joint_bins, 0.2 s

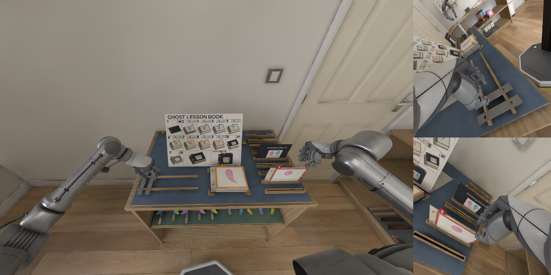R joints -22 62 20 135 48 -75 36, 424 -527 977, 0 0 -100, 98 -18 0, 18, tips 16 33 134, 25 68 135, 6 68 135, -12 69 131. L joints 33 40 -29 103 84 -86 -54, 567 183 865, 0 0 -100, 18 98 0, 29, tips 15 -28 134, 26 -73 135, 7 -73 135, -11 -43 71. Torso joints 759. Base. Head -12 41. Camera 136 -19 1465, 73 -15 -66, -20 -98 0

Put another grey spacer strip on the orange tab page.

128 128 128 128 128 128 128 45 128 128 128 128 128 128 128 128 128 128 128 128 127 127 127 127 127 129 126 70 128 128 128 128 128 128 128 128 128 128 128 128 128 128 128 128 128 128
